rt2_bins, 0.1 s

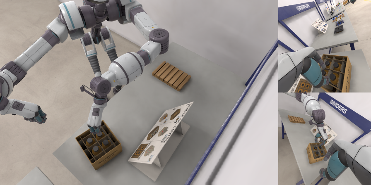R 711 -551 355, -1 0 -100, 56 83 -1, 18, tips 22 31 153, 23 85 155, 9 54 92. L 795 -307 201, 1 -1 -100, -82 57 -1, 18, tips 21 -31 153, 23 -85 155, 8 -54 93. Base. Camera 1317 -330 1213, -51 27 -82, 46 89 1

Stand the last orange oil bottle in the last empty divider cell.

0 128 128 128 128 128 128 218 128 128 128 128 128 128 128 128 128 123 139 141 128 128 128 216 128 128 128 128 128 128 128 128 128 128 128 128
